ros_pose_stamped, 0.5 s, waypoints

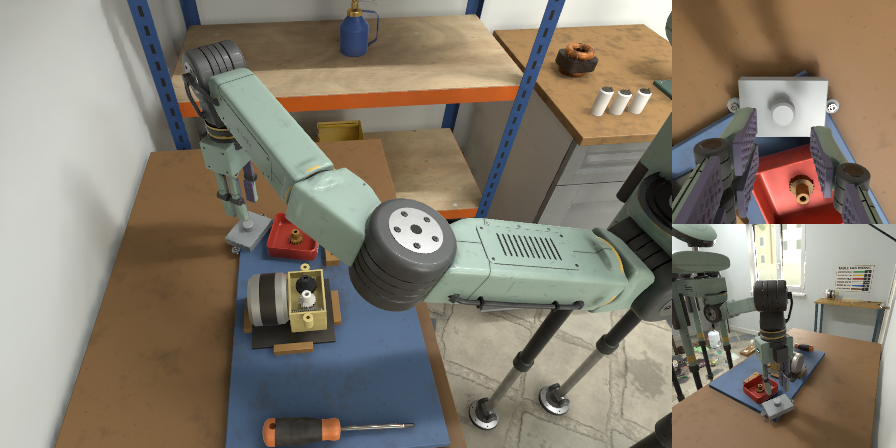R 742 -340 102, 0 1 -100, -63 -78 0, 36. Camera 710 239 632, -16 -67 -73, -97 23 0
pose: {position: {x: 0.7418, y: -0.3404, z: 0.1018}, orientation: {x: -0.943, y: 0.331, z: 0.001, w: 0.003}}
gripper: {position: 0.0358}

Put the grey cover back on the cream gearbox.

pose: {position: {x: 0.7427, y: -0.3403, z: 0.0517}, orientation: {x: -0.944, y: 0.331, z: 0.000, w: 0.002}}
